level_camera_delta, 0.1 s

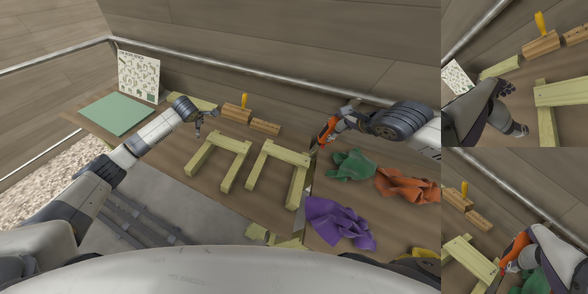R 406 406 389, -10 98 17, 29 -13 95, 39, tips 10 14 128, 20 69 129, 3 67 124, -10 42 58, -22 41 53. L -103 519 524, 0 100 0, -4 0 -100, 83, tips 15 2 124, 21 -96 125, 4 -96 125, -12 -96 122, -27 -95 107. Base. Head 0 52. Camera 686, 0 79 62, 100 0 0

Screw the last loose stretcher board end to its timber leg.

R499505500500500500485t501522499i500492499m501486494r500500500l500500500 L500500500500500500501t500500500i501500500m500500500r500500500l500498498 B500500500 E499500
